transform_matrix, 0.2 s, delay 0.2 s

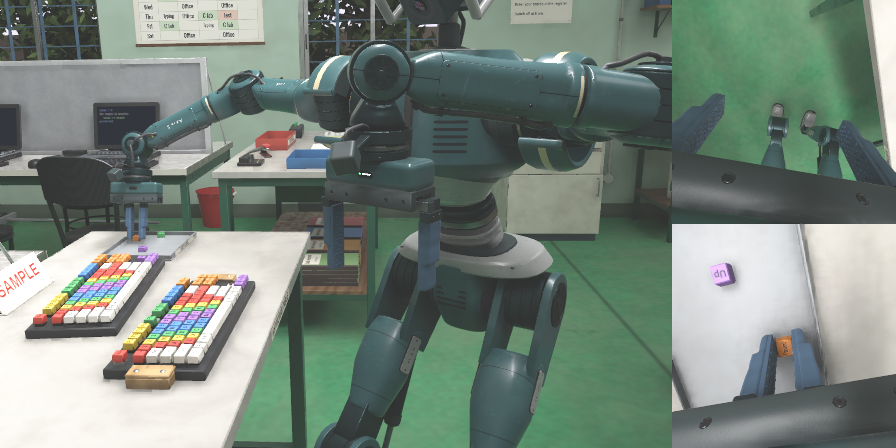R 203 -723 823, 22 15 -96, 57 -82 0, 16. L 509 193 998, 0 0 -100, 0 -100 0, 110. Base. Camera 1074 595 1224, -75 -61 -25, -63 78 -2
right matrix: 0.792 0.569 0.222 0.203 0.548 -0.823 0.151 -0.723 0.268 0.002 -0.963 0.823; gripper: 0.016
left matrix: 1.000 0.001 0.000 0.509 0.001 -1.000 0.000 0.193 0.000 0.000 -1.000 0.998; gripper: 0.110
base: 0.000 0.000 0.000

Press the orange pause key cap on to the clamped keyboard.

right matrix: 0.713 0.672 0.200 0.208 0.649 -0.740 0.177 -0.709 0.268 0.004 -0.964 0.863; gripper: 0.011
